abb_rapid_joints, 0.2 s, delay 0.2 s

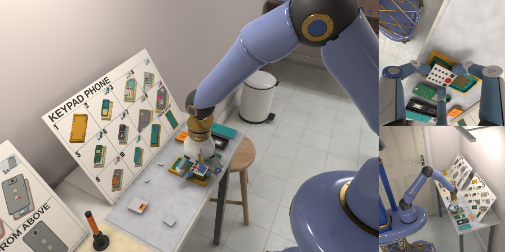R joints -13 39 -12 109 13 34 -8, 502 29 824, 0 0 -100, 100 2 0, 45, tips 0 -31 133, 26 14 132, -26 14 132. Torso joints 524. Base. Camera 264 512 1467, 37 -66 -65, -88 -48 -1
MoveAbsJ [-13.1,38.5,-11.7,109.1,13.2,33.5,-8.2], vmax, fine, tool0;
g_MoveTo 44.6;
Set_thumb [0.0,-31.2,133.2];
Set_index [26.1,14.4,132.1];
Set_middle [-26.3,14.3,132.1];
Set_torso [523.9];
Set_base [0.0,0.0,0.0];

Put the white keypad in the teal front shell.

MoveAbsJ [-13.3,38.8,-11.8,109.1,13.3,33.3,-7.7], vmax, fine, tool0;
g_MoveTo 29.7;
Set_thumb [0.0,-30.1,133.0];
Set_index [23.2,13.3,130.8];
Set_middle [-23.2,13.3,130.9];
Set_base [0.0,0.2,0.0];
